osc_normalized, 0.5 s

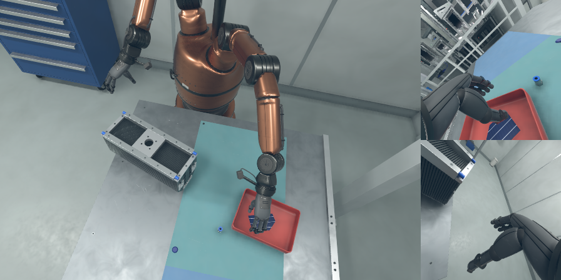R 507 81 152, 0 0 -100, 100 0 0, 81, tips 13 -10 103, 18 89 104, 3 90 105, -11 90 102. L 382 786 89, 22 7 -97, -54 -82 -18, 54, tips 13 -7 104, 18 -73 106, 3 -75 105, -11 -75 102. Camera 677 834 949, -35 -38 -86, -82 57 9

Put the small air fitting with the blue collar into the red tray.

[0.000, 0.000, 0.000, 0.000, 0.000, 0.000, -1.00, 0.000, 0.000, 0.000, 0.000, 0.000, 0.000, 0.000, 0.000, 0.000, 0.000, 0.000, 0.000, 0.518, -0.220, -0.142, 0.203, 0.102, -0.120, -0.04, 0.000, 0.005, -0.001, 0.000, 0.018, 0.002, 0.000, 0.012, 0.001, 0.000, 0.012, 0.000]
